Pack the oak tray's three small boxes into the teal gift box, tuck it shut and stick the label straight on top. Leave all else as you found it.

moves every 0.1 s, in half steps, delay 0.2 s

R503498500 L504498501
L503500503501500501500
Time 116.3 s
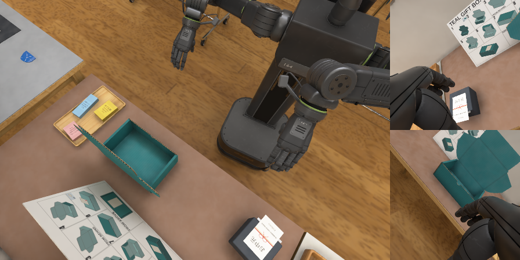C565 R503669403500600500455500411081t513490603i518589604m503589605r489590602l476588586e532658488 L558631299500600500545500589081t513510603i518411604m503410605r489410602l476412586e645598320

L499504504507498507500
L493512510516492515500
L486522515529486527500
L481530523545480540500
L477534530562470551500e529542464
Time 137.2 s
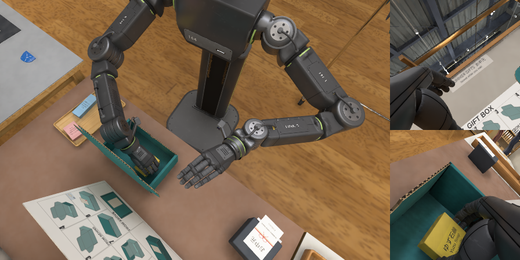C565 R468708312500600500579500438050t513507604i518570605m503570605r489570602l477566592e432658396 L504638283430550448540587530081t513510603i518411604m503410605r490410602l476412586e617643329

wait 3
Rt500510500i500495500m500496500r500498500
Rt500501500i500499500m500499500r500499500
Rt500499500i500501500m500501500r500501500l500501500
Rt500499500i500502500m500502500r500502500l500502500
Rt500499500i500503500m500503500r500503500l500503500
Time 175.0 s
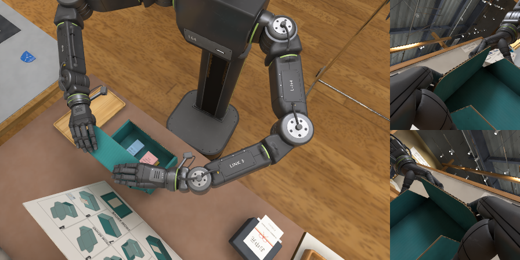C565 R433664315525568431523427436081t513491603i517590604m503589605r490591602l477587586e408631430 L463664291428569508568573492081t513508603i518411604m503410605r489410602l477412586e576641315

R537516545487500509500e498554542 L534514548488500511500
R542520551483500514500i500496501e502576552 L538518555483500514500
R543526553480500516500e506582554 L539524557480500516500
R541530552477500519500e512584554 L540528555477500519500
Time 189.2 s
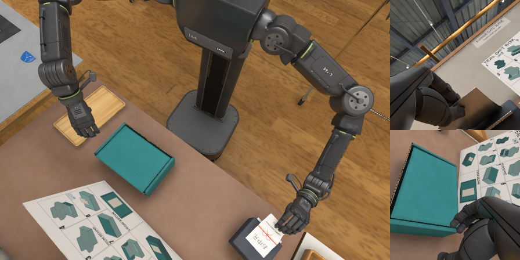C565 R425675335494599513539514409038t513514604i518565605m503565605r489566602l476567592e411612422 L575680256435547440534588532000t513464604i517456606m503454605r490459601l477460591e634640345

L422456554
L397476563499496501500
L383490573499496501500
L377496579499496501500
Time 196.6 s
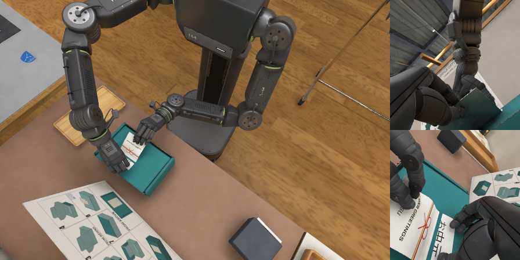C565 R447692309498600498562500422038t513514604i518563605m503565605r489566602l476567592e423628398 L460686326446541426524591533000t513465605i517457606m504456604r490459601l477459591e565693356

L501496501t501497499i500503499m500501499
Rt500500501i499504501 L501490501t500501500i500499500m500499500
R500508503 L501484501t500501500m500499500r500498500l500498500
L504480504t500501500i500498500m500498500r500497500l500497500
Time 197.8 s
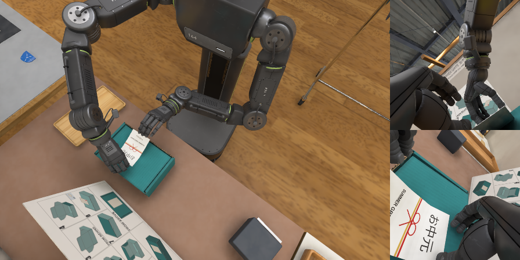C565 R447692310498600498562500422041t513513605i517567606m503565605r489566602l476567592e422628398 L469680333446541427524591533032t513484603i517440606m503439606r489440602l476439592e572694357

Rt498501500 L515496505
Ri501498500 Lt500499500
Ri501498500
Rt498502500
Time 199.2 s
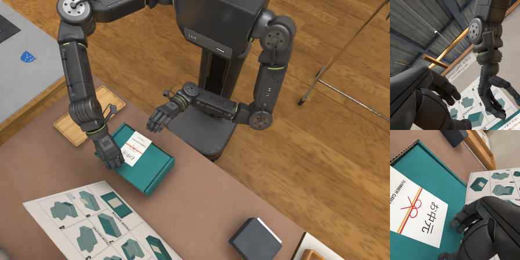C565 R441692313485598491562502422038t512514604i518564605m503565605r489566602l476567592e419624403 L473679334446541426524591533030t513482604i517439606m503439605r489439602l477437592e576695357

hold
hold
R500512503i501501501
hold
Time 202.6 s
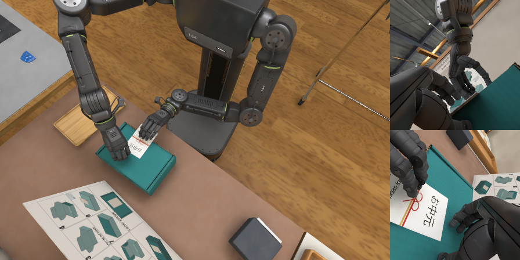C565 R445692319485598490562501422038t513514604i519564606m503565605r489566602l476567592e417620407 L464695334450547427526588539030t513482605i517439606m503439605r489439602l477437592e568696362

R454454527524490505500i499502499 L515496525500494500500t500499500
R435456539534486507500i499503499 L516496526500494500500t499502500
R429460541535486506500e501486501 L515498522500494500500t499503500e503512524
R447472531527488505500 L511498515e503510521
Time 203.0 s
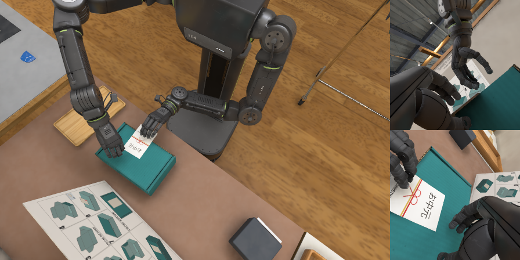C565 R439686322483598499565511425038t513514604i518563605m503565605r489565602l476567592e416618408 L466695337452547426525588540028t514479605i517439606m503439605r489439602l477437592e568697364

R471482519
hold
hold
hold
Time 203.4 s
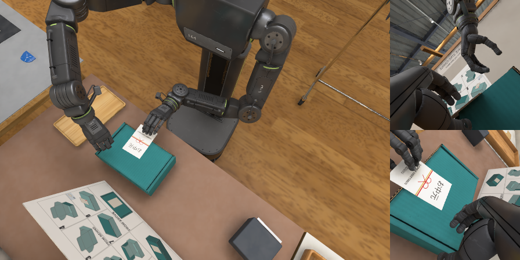C565 R432682327480598509569520430038t513514604i518565605m503565605r489565602l476567592e416616409 L467695339454547425524588540030t513482605i517439606m503439605r489439602l477437592e568698367

hold
hold
hold
R503498500
R506498500
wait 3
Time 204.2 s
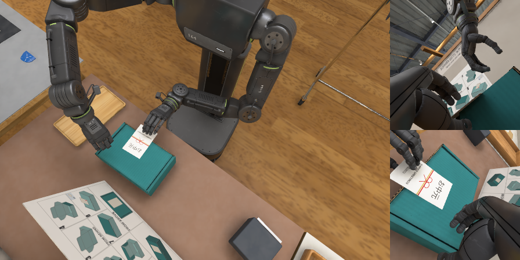C565 R432682327480598510569521430038t513514604i518565605m503565605r489565602l476567592e416616408 L467695339454547425524588540030t513482605i517439606m503439605r489439602l477437592e568698367

hold
Rt505502501i500505500m500501501
Rt526515498i501518498m500512502r500505501l500501500
Rt542534487i502538491m500532501r499519500l498507499
Rt539550473i503543483m500548491r498535495l494518494
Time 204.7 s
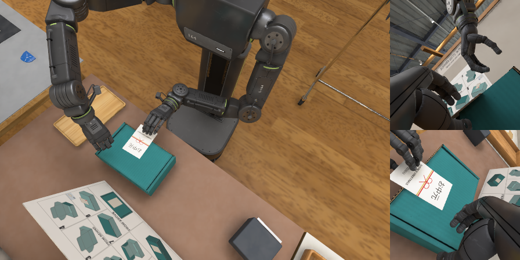C565 R432682327480598510569521430040t521517605i518571605m503568606r489566602l476567592e416616408 L467695339454547425524588540030t513482605i517439606m503439605r489439602l477437592e568698367

Rt515556463i503533482m500545483r497546482l492527486
Rt491545468r497536481l493524486
Rt485525483i501508493l496515489
Rt491508495i501505494m501508493r499507493l498508493
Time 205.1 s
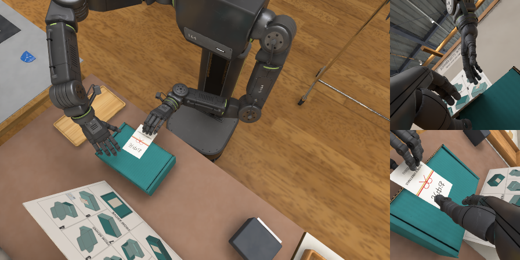C565 R432682327480598510569521430028t558577568i522615587m503621594r486615589l469593581e416616408 L467695339454547425524588540030t513482605i517439606m503439605r489439602l477437592e568698367

Rt495502499m501506494r500502497l499505494 Lt500499500i500502500r500501500l500501500
Rt498501499r500501498l499504496 Lt500495500i500506500m500505500r500505500l500505500
Ri500501499m500502497
Rm500502497 Lt499495500i500506500m500505500r500506500l500505500
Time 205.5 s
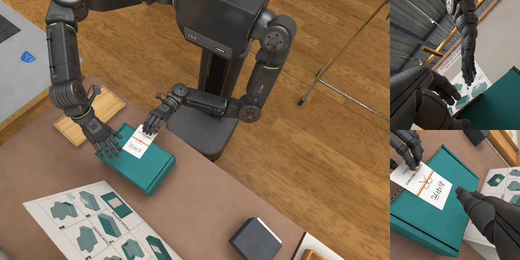C565 R432682327480598510569521430024t547587563i523620581m504627588r485621582l467602572e416616408 L467695339454547425524588540027t513481605i517441606m503440605r489441602l477438592e568698367

Rm500502497 Lt499495500i500506500m500505500r500506500l500505500
Li500506500m500505500r500506500l500505500
Lt500495500i500507500m500505500r500506500l500505500
Lt500495500i500507500m500505500r500506500l500505500
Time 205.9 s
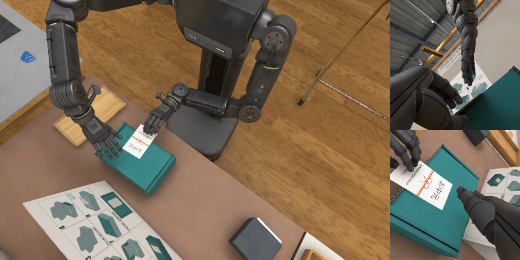C565 R432682327480598510569521430024t547587562i522620581m504627589r485622582l466603571e416616408 L467695339454547425524588540014t512475605i517449606m503447605r489448602l477445592e568698367

Lt500495500i500507500m500505500r500506500l500505500
Lt500495500i500506499m500505500r500506500l500505500
Lt500495500i500503499m500505500l500505500
Lt500499500m500505500l500505500
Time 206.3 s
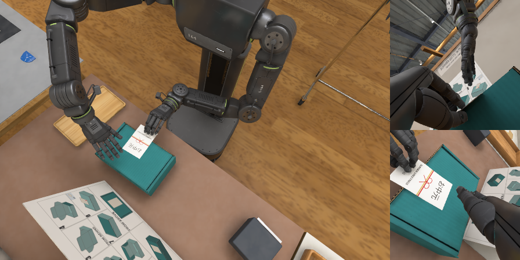C565 R432682327480598510569521430024t547587562i522620581m504626589r485622582l466603572e416616408 L467695339454547425524588540003t512470605i517455606m503453605r489455603l477451592e568698367

L503498500t501495498i500505498m500500499r500502499l500507500
L501490499t501490496i500508497m500500498r500503499
L500478497i500507498
L499468493499500501500m500501499
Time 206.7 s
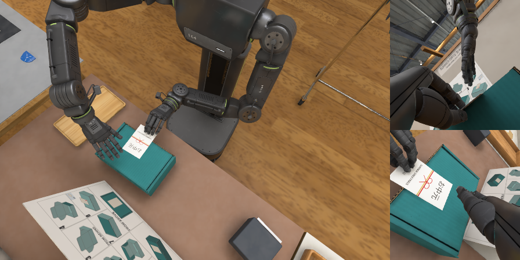C565 R432682327480598510569521430024t547587562i522620581m504626589r485622582l466603572e416616408 L467694339454547425524588540000t513467604i518456606m503455605r489457603l477458592e568698367

L495462486497502503500i499507497m500501500r501503499
L490464474494506503500
L480470461491508505500
L476478454491510505500
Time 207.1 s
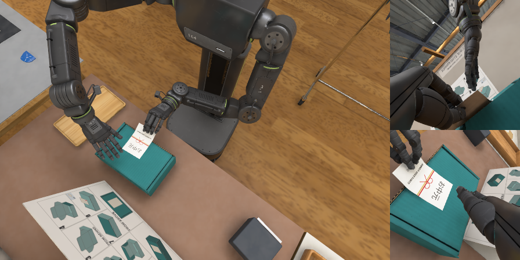C565 R432682327480598510569521430024t547587562i522620581m504626589r485622582l466603572e416616408 L466689336452545425524589538000t513466604i518458605m503455604r490460602l477460592e568698365

L476486454491508505500
L479494460
L481502465
L485504473
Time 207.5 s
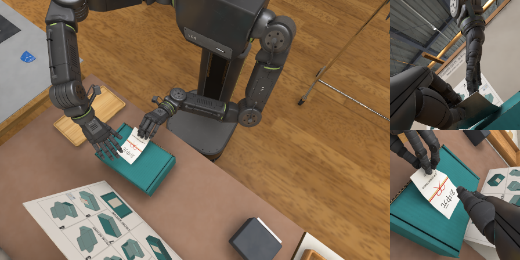C565 R432682327480598510569521430024t547587562i522620581m504627589r485622582l466603572e416616408 L462687329448541425523591533000t512466604i518458605m503455605r490460602l477460592e566696360

Lt501494498i499506498m500503499
hold
hold
hold
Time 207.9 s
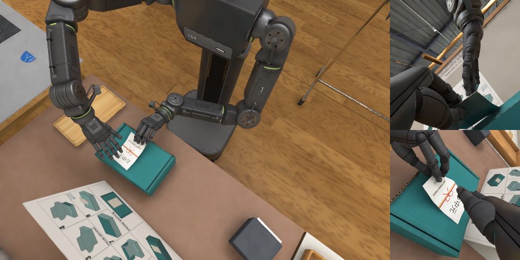C565 R432682327480598510569521430024t547587562i522620581m504627589r485622582l466603572e416616408 L460687326448540425523591533000t512466604i518458605m503455605r490460602l477460592e564695359

L500498503500498500500
L498498504500494500500
L497498506500490500500
L497498506500490500500
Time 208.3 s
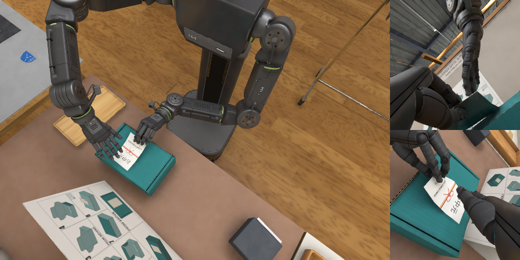C565 R432682327480598510569521430024t547587562i522620581m504627589r485622582l466603572e416616408 L460687326449540424523591533000t512466604i517458605m503456605r490460602l477460592e564695359

hold
hold
hold
hold
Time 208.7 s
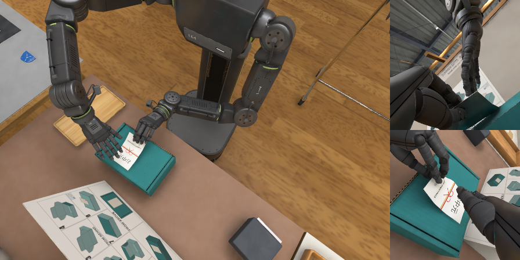C565 R432682327480598510569521430024t547587562i522620581m504627588r485622582l466603572e416616408 L459687327452541422522591534000t512466604i517458605m503456605r490460602l477460592e561695361

R508522500
R513544502501500499500 Lm501503498
R513554502
R510550502
R507542502
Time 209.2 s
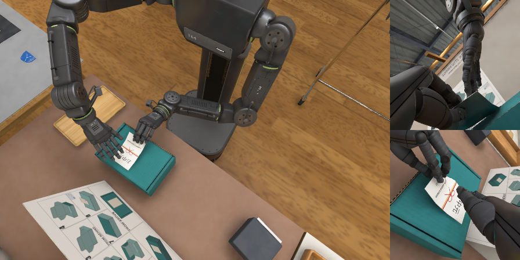C565 R433687327481598510569521430024t547587562i522620581m504627588r485622582l466603572e416619407 L459687327452541422522591534000t512466604i517458605m504456604r490460602l477460592e561695361

R507534502
R504522502
hold
hold
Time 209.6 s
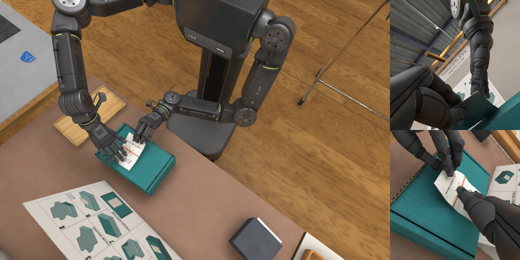C565 R434693327481598510569521430024t547587562i522620581m504628588r485622582l466603572e417622407 L459687327452541422522591534000t513466604i517458605m504456604r490460602l477460592e561695361

Rm499501498
R503504500
Rm499500499
R501500501m499497502
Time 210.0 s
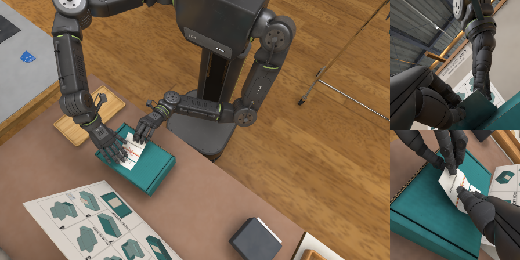C565 R434694327482598509569520430025t547587562i522620581m504629586r485622582l466603572e416622407 L459687327452541422522591534000t513466604i517457606m504457604r490460602l477460592e561695361

R501490501m499500498
R501478504m499500498
R498464504m500501497
R495456507m500500498e498474507
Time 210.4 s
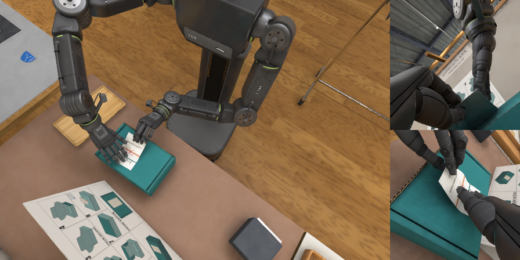C565 R434693327482598509569520430025t547587562i522620581m504628587r485622582l466603572e416622407 L459687327452541422522591534000t513466604i517457606m504457604r490460602l477460592e561695361

R497464506m500500499
R498478504
Rm500500499
Rm500503496
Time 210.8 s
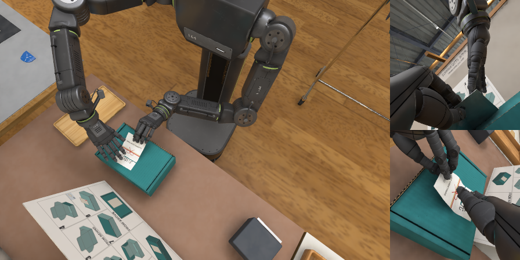C565 R433688327481598510569521430024t547587562i522620581m503626589r485622582l466603572e416619408 L459687327452541422522591534000t513466604i517457606m504457604r490460602l477460592e561695361

hold
hold
R488500519
R472504537499500501500
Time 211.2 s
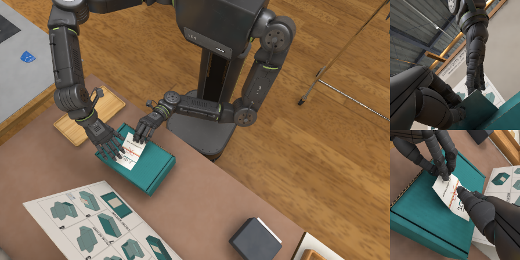C565 R433687328481598510569521430024t547587562i522620581m503626589r485622582l466603572e416618408 L459687327452541422522591534000t513466604i517457606m504457604r490460602l477460592e561695361

R461508552
R460512554
R470518541
R481526523
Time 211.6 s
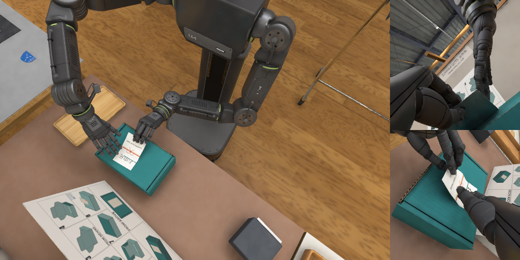C565 R427688335480598509569520430024t547587562i522620581m503626589r485622582l466603572e413619415 L459687327452541422522591534000t513466604i517457606m504457604r490460602l477460592e561695361

R491532511500500500500e498512504
R497532506 L503498500
R498524504 L501490499e495496491
L500480497
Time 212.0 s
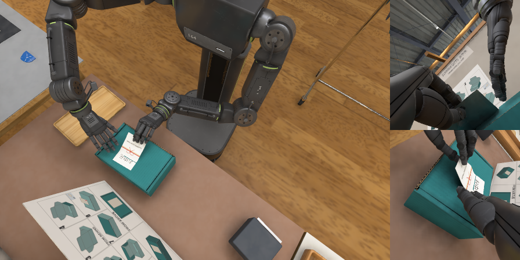C565 R425693337481598509569520430024t547587562i522620581m503626589r485622582l466603572e412621417 L459687327452541422522591534000t513466604i517457606m504457604r490460602l477460592e561695361

R501508501m501502498 L497472494
Rm501501498 L496470493
Rm501497502 L495470488
Rm501498502 L493472487
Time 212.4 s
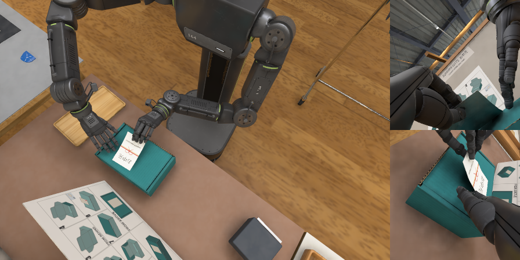C565 R424694337481598508569519430025t547587562i522620581m503629585r485622582l466603572e411622418 L459684326452541422522591534000t513466604i517458605m504457604r490460602l477460592e560695359

Rm500500498 L492472486
Rm500501497 L492474486
Rm500501497 L495480488
Rm501500497
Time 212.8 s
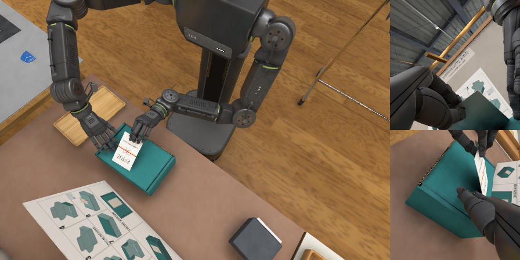C565 R424694337482598508569519430025t547587562i522620581m503629586r485622582l466603572e411622418 L457679324452541422522591534000t513466604i517458605m504457604r490460602l477460592e559694358

Rm501497501 L501494499
Rm501499499
Rm500498500
Rm500499499
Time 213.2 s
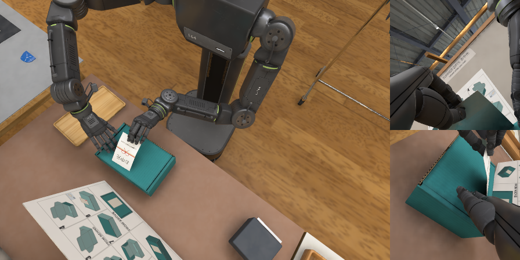C565 R424694337481598509569519430025t547587562i522620581m504630583r485622582l466603572e411622417 L457678323452541422522591534000t513466604i517458605m504457604r490460602l477460592e558693358

hold
Rm501499501
R503486500 L504496502499502501500
R503466503m501499503 L507490499499506501500
R504448499 L508488500500510500500
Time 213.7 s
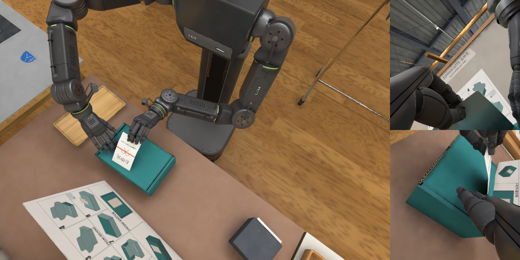C565 R424694337481598509569520430025t547587562i522620581m504629582r485622582l466603572e412622417 L457678323452540422522591534000t513466604i517458605m504457604r490460602l477460592e558693358

R503442492m500499503 L510492499500512500500
R506448483 L511504503500510500500
R511456476m499498503 L511518506
R521468472m499499502 L512530510
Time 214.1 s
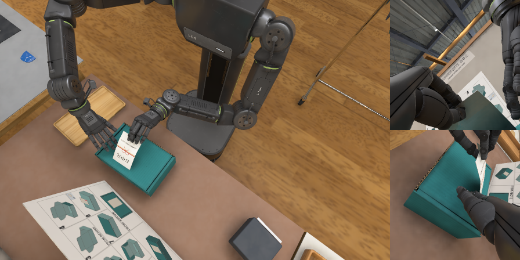C565 R425687336481598509569520430025t547587562i522620581m504628585r485622582l466603572e412619418 L457677323448540425523592533000t513466604i517458605m504457604r490460602l477460592e561693356

R534480469e517486465 L514538515
R542490466m500501500 L514540517
R548494464m500502499 L515540516
R542496469 L512534513
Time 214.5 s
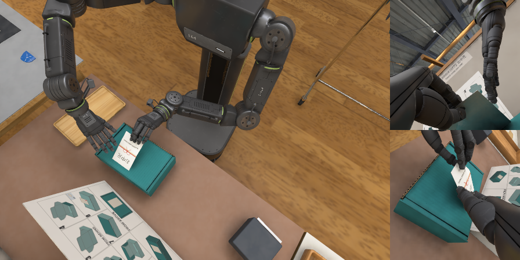C565 R428683332481598510569520430024t547587562i522620581m503627587r485622582l466603572e414617413 L459682325447540425524592532000t513466604i517458605m504457604r490460602l477460592e564694357

R529498481
Rm500501499
Rm500501498 L503502503
hold
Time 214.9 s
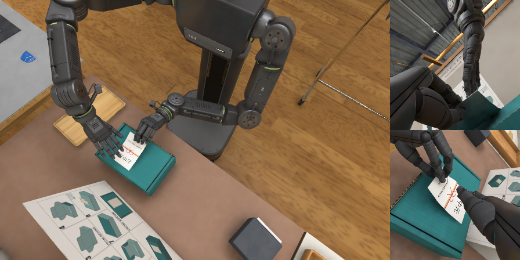C565 R433682327480598510569521430025t547587562i522620581m503629586r485622582l466603572e416616409 L460687327447540425524592532000t513466604i517458605m504457604r490460602l477460592e565695359

hold
R501516501m500501498 L501500499
R500534500m500501498 L499502496
R499544501
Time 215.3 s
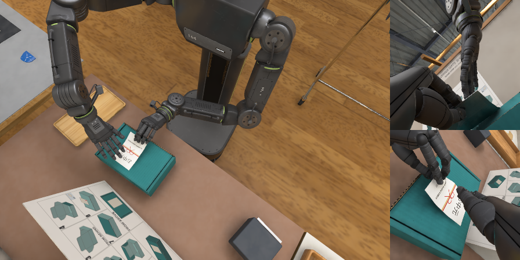C565 R434682327481598509569520430025t547587562i522620581m503628587r485622582l466603572e416616409 L460687327447540425524592532000t513466604i517458605m504457604r490460602l477460592e565695359

R499546501 L500500497
R499540501
R500532503
R500526503
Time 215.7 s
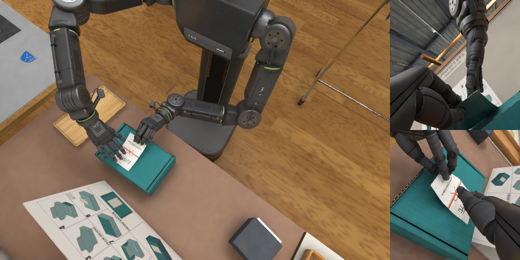C565 R433689327481598510569520430024t547587562i522620581m503627588r485622582l466603572e416620408 L460687326447540425524592532000t513466604i517458605m504457604r490460602l477460592e565695359

R499520501
Rm500502497
hold
R501506501m500501498
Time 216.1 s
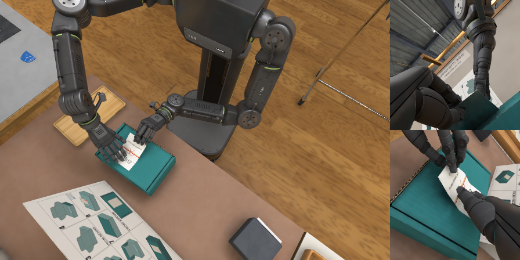C565 R433693327481598509569520430025t547587562i522620581m504628587r485622582l466603572e416623408 L460687326447540425524592532000t513466604i517458605m504457604r490460602l477460592e565695359

hold
Rm499501498
Rm499501498
Rm499501498 Lt501495499i500504499m500501500
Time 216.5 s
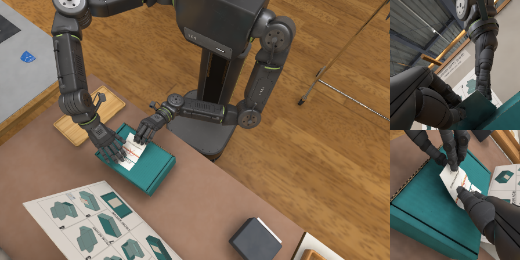C565 R433694327481598508569519430025t547587562i522620581m504629586r485622582l466603572e416623408 L460687326447540425524592532000t513466604i517458606m504457604r490460602l477460592e565695359

Rm499501498 Lt500498500i500501500
Rm499501497 L500496500t500501500i500499500m500499500r500499500l500499500
Rm499501497 L500494500t500502500m500499500r500498500l500498500
Rm499501497 L500490500t500502500i500496501m500498500r500497500l500497500
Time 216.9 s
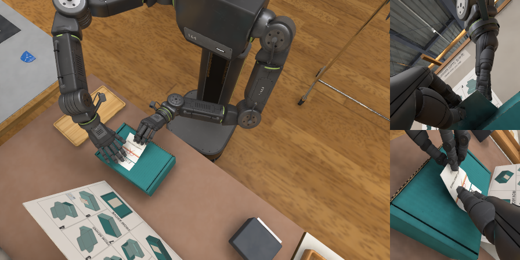C565 R433694327481598508569519430025t547587562i522620581m504629586r485622582l466603572e416623408 L460687326447540425524592532000t513467604i518457606m504456604r490460602l477460592e565695359

Rm499501497 L507492507t500502500i500495500m500497500r500497500l500497500e504496496
Rm499502495 L515494516t501505499i500490500m500494500r500493500l500493500
Rm499502495 L520496525t501512499i500485499m500488500r500488500l499485500
Rm498502495 L524496529t501514499i500489499m500488501r500485501l500484500
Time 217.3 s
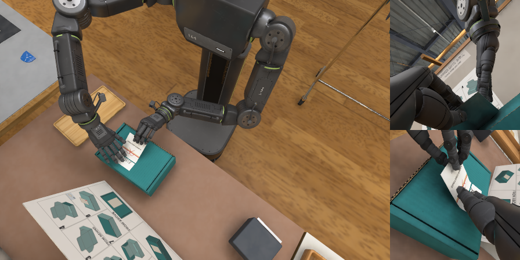C565 R433694327481598508569519430026t547587562i522620581m505631584r485622582l466603572e416623408 L460686327447540426524592533006t512472605i517454606m504453604r490456602l477455592e565695358

Rm498502495 L533490530t500512499i500490500l500489500
Rm497502495 L546486529t500508499i500495500m499496501r500493500l500494500
Rm498502494 L563476526
Rm498502494 L573472525t500501500
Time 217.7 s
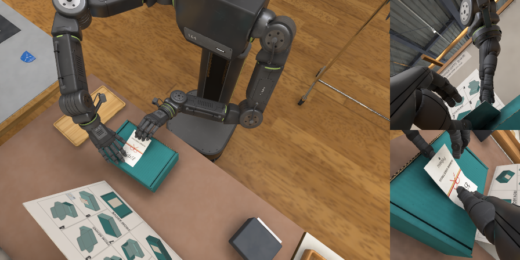C565 R433694327481598509569520430027t547587562i522620581m504633581r485622582l466603572e416623408 L465685331447540426524592532033t513487604i517441606m504441605r490441602l477440592e569696360

Rm500499500 L557476518t500499500
Ri500499501m501496507 L536484510t499497500
Ri500500501m501495509 Lt499496500
Lt499495501
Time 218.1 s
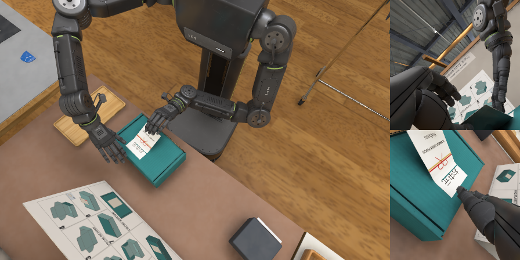C565 R433694327481598509569520430028t547587562i523620581m502634578r485622582l466603572e416623407 L473682334447540426524591533035t514488604i517440605m503441605r490440602l477438592e577696360

Rm501498503 Lt499496501
Ri500500499 Lt498496501
Ri500500499
hold
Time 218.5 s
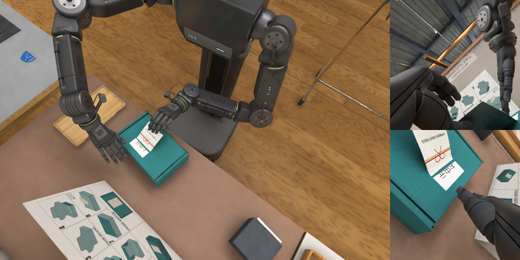C565 R433694327481598509569520430025t547587562i523620582m504629585r485622582l466603572e416623407 L474681334447540426524592532030t514483605i517440605m503441605r490440602l477438592e578696360

L501500501
Rm500500499
Ri500500501
Rm500500499
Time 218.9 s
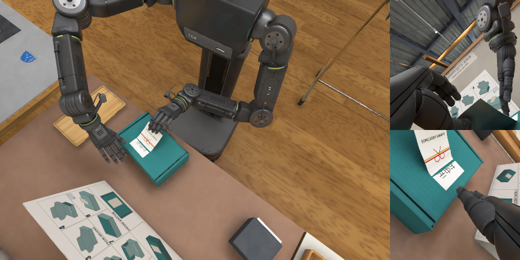C565 R433694327481598509569520430025t547587562i523621581m504629586r485622582l466603572e416623407 L474681334447540425524592532028t513481605i517440605m503441605r490440602l477438592e578696360

R503496503 Lt499501499
R505482506499500501500i500500499m500500501
R512468510496500504500i500499500e495474513
R530468529491500511500i500500499e491456525
